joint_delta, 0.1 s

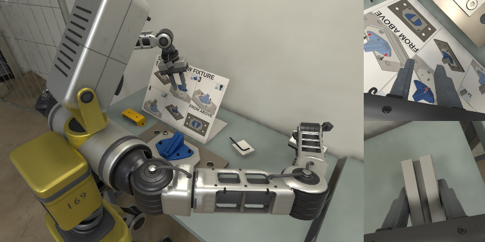R joints 90 55 -103 70 -99 51 27, 617 -414 72, 50 -6 -87, -11 -99 0, 40. L joints 110 36 -97 90 107 -80 -97, 503 117 223, 13 -21 -97, -47 84 -25, 30. Torso joints 380. Base. Camera -119 -455 713, 58 52 -63, 66 -75 -1

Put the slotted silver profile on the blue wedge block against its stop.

R506510496528489507492460 L500501500501500500501500 B500500500
